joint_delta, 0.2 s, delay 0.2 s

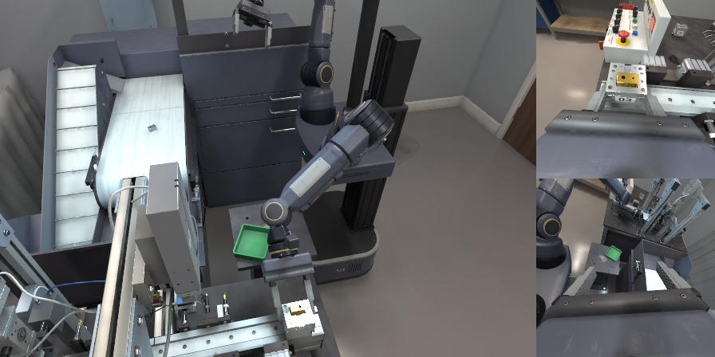R joints -25 -9 -6 98 30 69 83, 353 -63 1227, 20 81 -55, 90 7 43, 110. L joints 63 37 31 77 71 -57 106, 404 768 932, -1 86 -51, 100 1 0, 60. Torso joints 453. Camera 527 1110 1660, -14 -73 -67, -98 20 -1

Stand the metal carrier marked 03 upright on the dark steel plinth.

R500499500501500500499500 L501449522503573490435490
